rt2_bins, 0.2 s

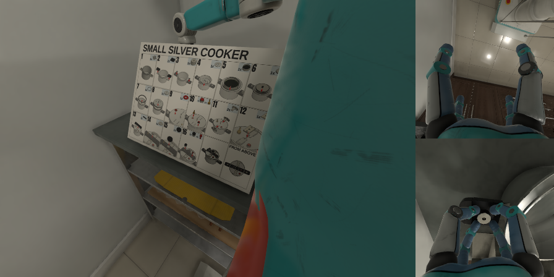R 514 -594 93, 0 0 -100, -78 63 0, 28, tips 0 -21 123, 21 0 123, 0 21 123, -21 0 123. L 300 297 167, 0 0 -100, -50 -87 0, 126, tips 0 73 123, 73 0 123, 0 -73 123, -73 0 123. Base. Head -60 38. Camera 119 -75 293, 39 -68 -62, -87 -50 0

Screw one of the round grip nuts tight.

0 129 128 127 128 128 128 197 128 128 128 128 128 128 128 128 128 128 128 128 128 128 128 128 128 128 0 128 128 128 128 128 128 128 128 128 128 128 128 128 128 128 128 128
